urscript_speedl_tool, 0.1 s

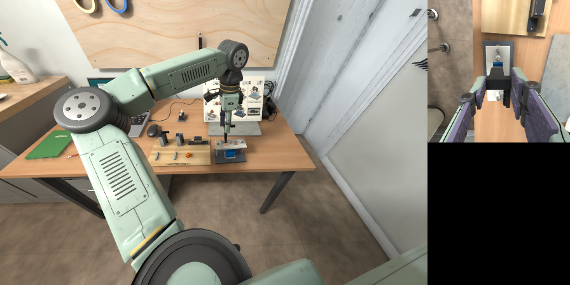R 51 356 452, 0 100 0, -9 0 100, 33. Base. Camera 553, 0 71 71, 100 0 0

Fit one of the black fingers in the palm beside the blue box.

speedl(in_tool([0.000, -0.002, 0.009, 0.00, 0.00, 0.00]), a=5)
rq_move(205)
set_base([0.000, 0.000, 0.00])
